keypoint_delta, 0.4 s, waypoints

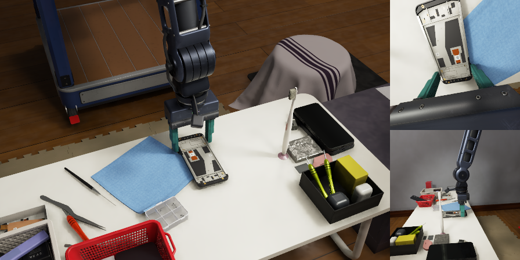R -11 696 730, 0 100 0, -93 0 -37, 72. Camera 716, 0 67 74, 100 1 0

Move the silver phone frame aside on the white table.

R506480503488500495511500504
